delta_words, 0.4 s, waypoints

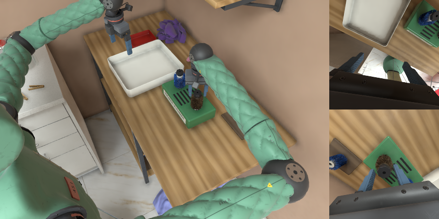R 110 811 734, 0 100 0, -100 0 5, 52. L -214 661 887, 0 100 0, 67 0 -74, 110. Camera 974, -3 78 62, 100 4 0

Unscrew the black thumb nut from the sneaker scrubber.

R up 1 near 1 tipaway 0 close 3 L right 0
